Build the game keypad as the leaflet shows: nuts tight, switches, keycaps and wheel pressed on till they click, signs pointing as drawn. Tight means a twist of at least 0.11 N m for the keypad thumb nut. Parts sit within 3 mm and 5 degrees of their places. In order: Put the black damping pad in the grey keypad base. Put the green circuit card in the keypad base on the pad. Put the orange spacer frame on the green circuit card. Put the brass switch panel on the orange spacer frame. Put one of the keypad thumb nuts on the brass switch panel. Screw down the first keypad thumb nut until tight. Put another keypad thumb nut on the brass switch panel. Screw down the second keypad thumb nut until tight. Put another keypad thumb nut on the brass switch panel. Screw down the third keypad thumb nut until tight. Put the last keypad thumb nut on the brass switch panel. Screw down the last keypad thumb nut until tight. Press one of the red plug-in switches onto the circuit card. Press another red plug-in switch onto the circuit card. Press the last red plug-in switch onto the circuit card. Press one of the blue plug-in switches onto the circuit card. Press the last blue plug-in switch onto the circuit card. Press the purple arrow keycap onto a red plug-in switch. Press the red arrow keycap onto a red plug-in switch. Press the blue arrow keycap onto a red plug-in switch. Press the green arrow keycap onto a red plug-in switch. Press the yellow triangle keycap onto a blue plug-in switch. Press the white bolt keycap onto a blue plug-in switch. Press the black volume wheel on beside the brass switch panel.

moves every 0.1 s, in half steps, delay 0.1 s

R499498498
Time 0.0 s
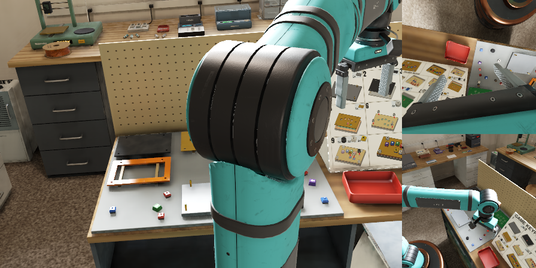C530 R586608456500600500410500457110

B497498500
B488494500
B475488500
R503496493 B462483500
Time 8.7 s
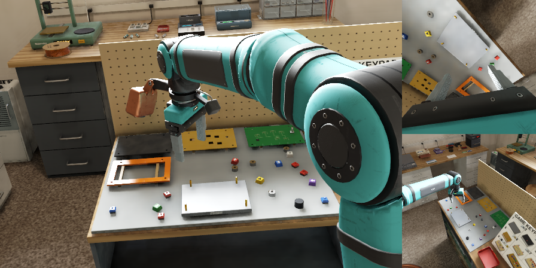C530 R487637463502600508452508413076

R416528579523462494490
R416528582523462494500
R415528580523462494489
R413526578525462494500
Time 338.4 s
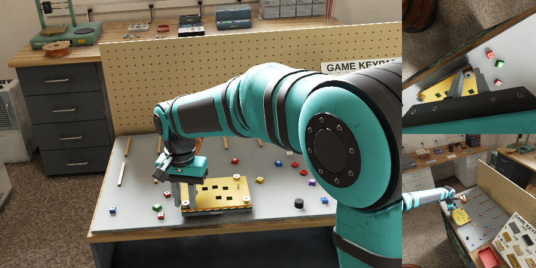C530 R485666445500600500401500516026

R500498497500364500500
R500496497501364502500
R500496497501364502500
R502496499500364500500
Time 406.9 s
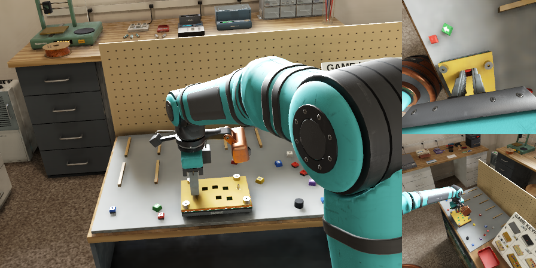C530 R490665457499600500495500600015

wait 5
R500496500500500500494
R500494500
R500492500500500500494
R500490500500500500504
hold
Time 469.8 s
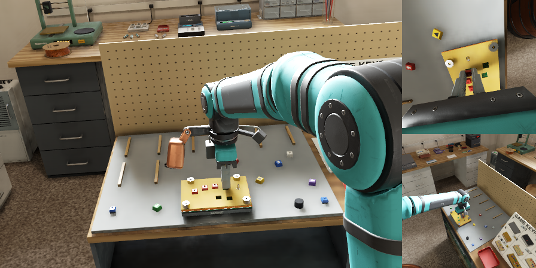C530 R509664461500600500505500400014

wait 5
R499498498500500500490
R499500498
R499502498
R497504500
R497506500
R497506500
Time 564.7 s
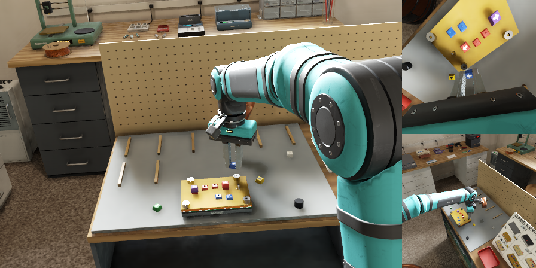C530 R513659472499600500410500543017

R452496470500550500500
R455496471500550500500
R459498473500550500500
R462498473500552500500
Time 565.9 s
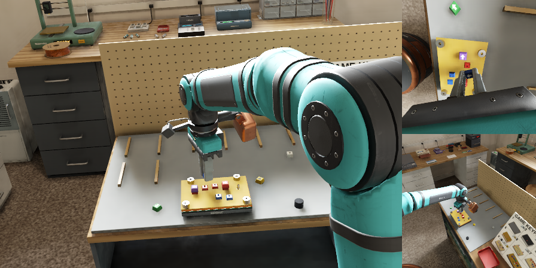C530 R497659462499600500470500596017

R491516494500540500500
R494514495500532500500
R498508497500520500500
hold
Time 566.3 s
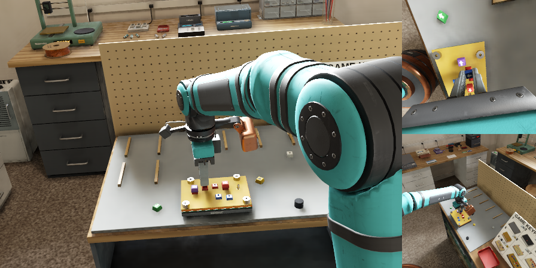C530 R496662461499600500492500600017

hold
R499498498500502500500
hold
hold
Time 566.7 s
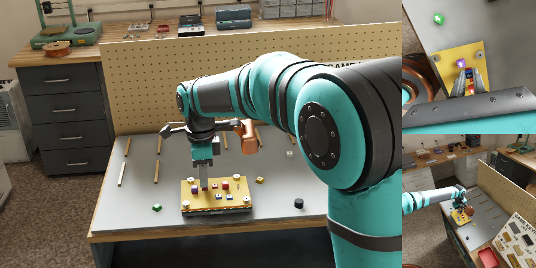C530 R496662461499600500495500600017

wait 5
R502500499500500500490
R503502498
R503506498
R503506498
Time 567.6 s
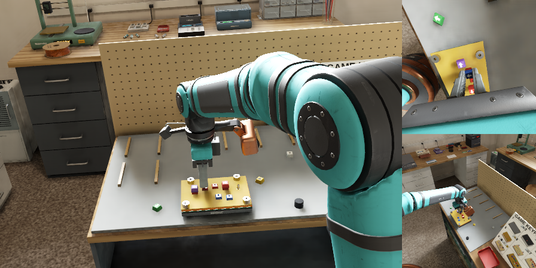C530 R496663461499600500495500600017

R503508498
R502506496
R500506497
R500506497
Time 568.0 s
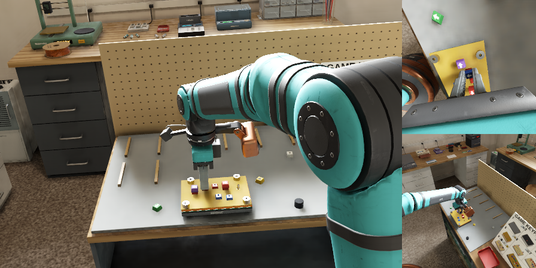C530 R496664461499600500495500600017

hold
R502508499
R500508497
R499510498
hold
R500510497
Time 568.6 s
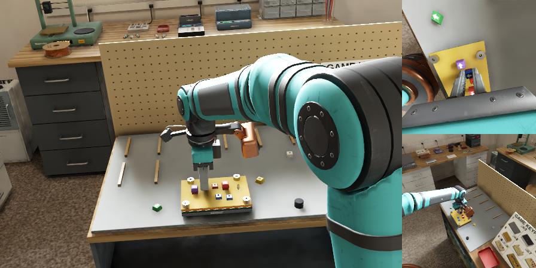C530 R496665461499600500495500600017

R500510497500500500500
hold
hold
hold
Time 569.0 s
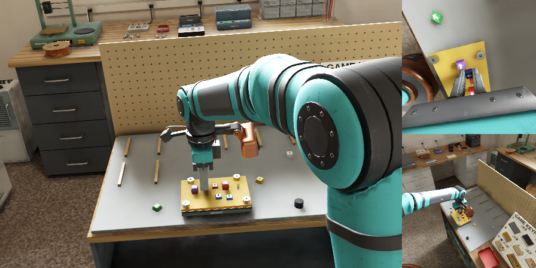C530 R496665461499600500495500600017

hold
hold
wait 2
R500506497
R500504497
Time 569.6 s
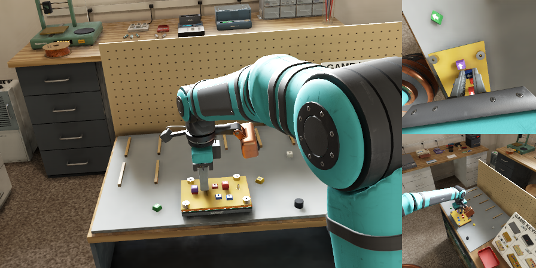C530 R496665461500600500495499600017

hold
R500502497
hold
hold
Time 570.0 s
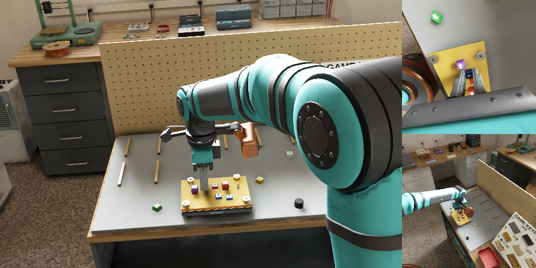C530 R496665461500600500495500600017

R500502497500500500509
hold
R500500497500500500509
R500500497500500500509
R500500497500500500509
R500498497500500500509
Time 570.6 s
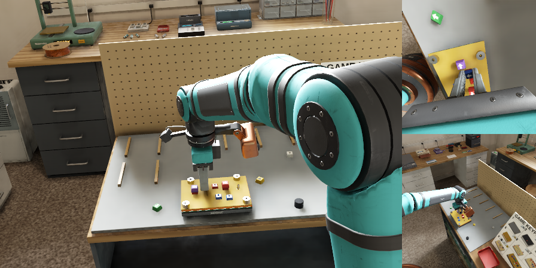C530 R496665461500600500495500600018

R500498497500500500509
R500496497
R502494499
R502492499
R502490499500500500509
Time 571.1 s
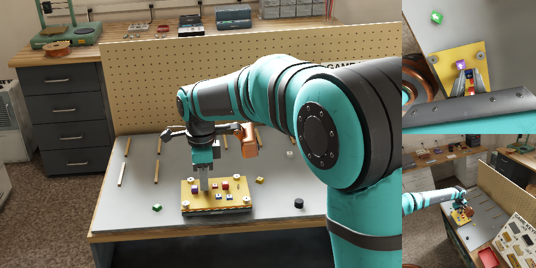C530 R496665461500600500495500600018

hold
R500490500500500500509
R499494498
hold
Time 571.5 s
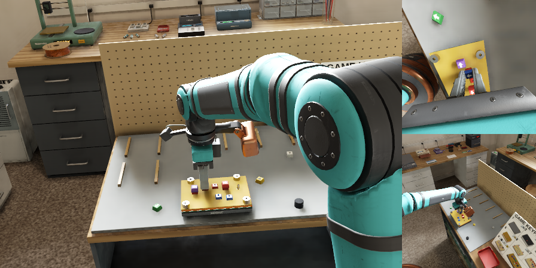C530 R496664461500600500495500600018

hold
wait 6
R502496499500500500504
hold
R500494497
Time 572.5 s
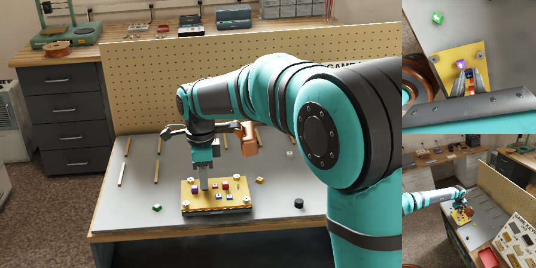C530 R496664461500600500495500600018

hold
R499494498
hold
hold
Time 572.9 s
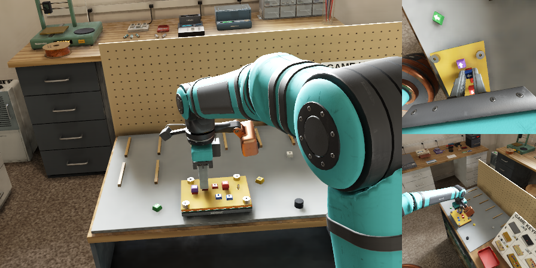C530 R496663461500600500495500600017

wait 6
R500498497500500500490
hold
R503500498
R503502498
hold
R502504499
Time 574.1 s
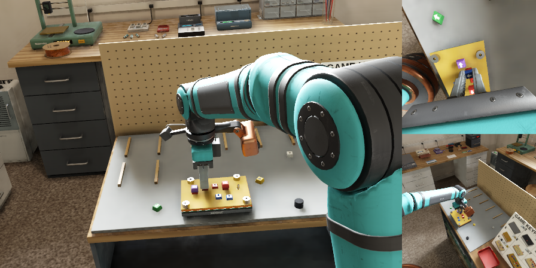C530 R496664461500600500495500600017

R502504499
R502506499
R502506499
R500506497
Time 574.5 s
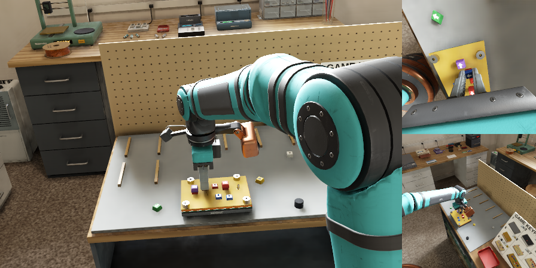C530 R496664461499600500495500600017

R500508497
R502510496
hold
hold
hold
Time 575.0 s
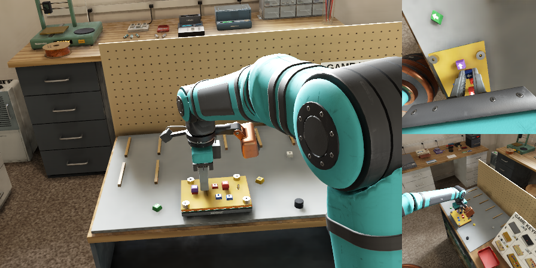C530 R496665461499600501495499600017

hold
hold
hold
hold
hold
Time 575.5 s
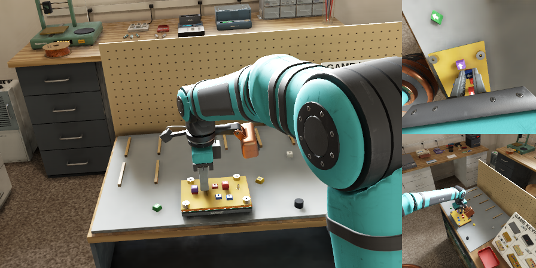C530 R496665461499600501495499600017

R502508496
R502506496
R502504496
R502502496500500500515
R502502496500500500510
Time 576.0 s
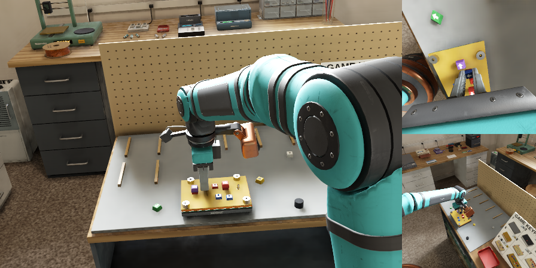C530 R496665461500600500495499600017

hold
hold
hold
R500492497
R499490498
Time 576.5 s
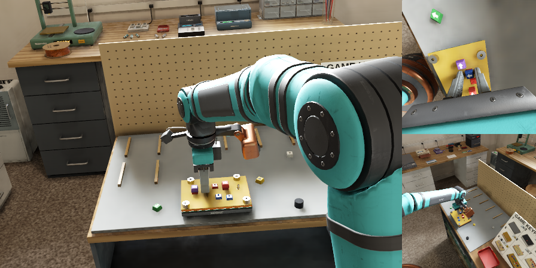C530 R497665461500600500495500600027

R499484498
R499480498
R500476497
R502474499
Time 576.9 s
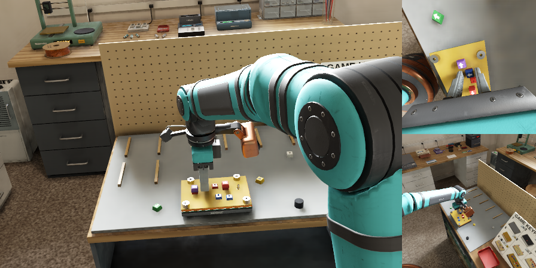C530 R496664461500600500495500600027

hold
hold
hold
hold
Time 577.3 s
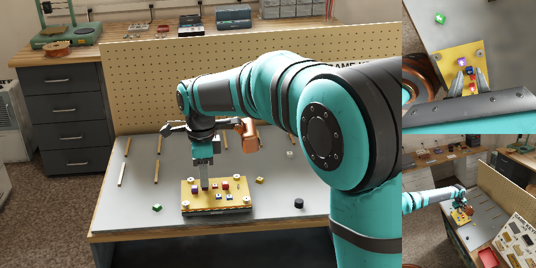C530 R496661461500600500495500600027

R499494498500506500505
R496492498500512500500
R488492494500522500497
R475496488500528500500
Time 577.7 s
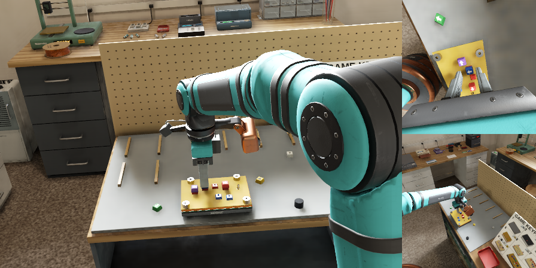C530 R496660461500600500498500600031

R451496483500534500500
R431498478500538500500
R413498471500540500500
R403500463500540500500
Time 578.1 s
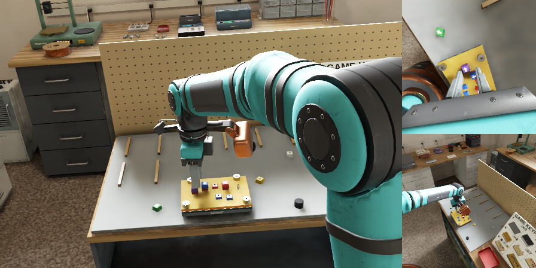C530 R489660458500600501516500599029

R401500460498540501500
R405502462498538501500
R421504468500538503500
R440510474501538502500
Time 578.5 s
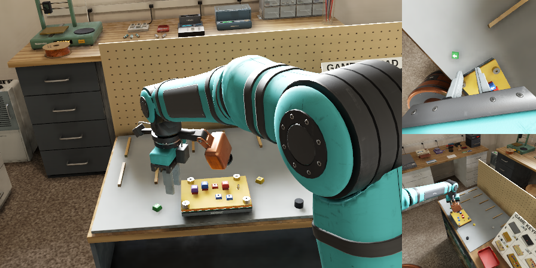C530 R474661453500600500537500593029

R460520482501538502500
R472532485500538500500
R483538493498532501500
R489536495498526501500
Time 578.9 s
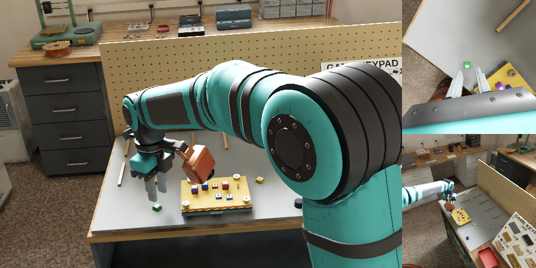C530 R467664450500600501555499584029

hold
hold
R500502497
hold
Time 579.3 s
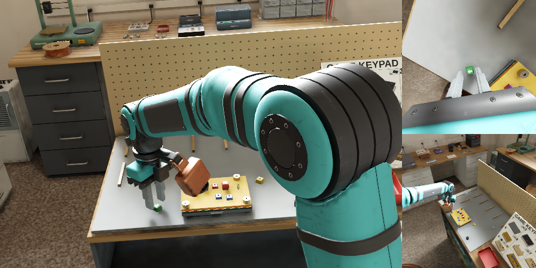C530 R466668450500600500562500579029

hold
hold
hold
R503498500
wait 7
R503500500
R504502502
R502508503
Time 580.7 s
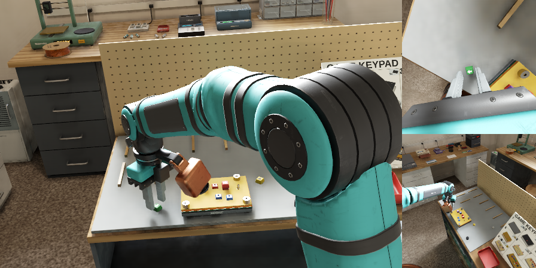C530 R466668450500600500562500579029

R502510503
R502514503
R504514502
R503512500
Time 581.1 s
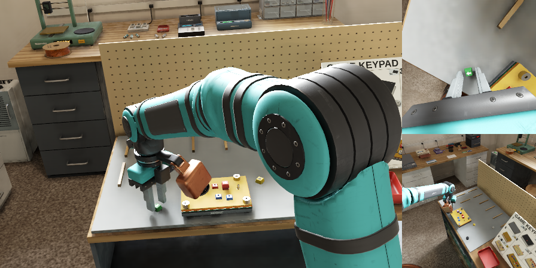C530 R466670451500600500562500579029

R502508499
hold
hold
R502500499500500500493
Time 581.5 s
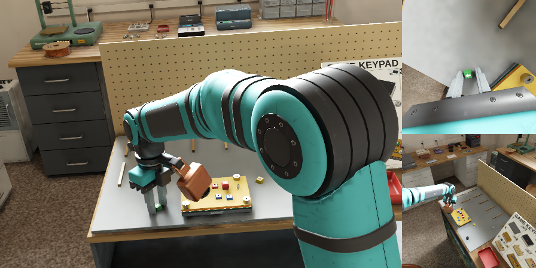C530 R466672451499600500562500579029

hold
hold
R502498499500500500493
hold
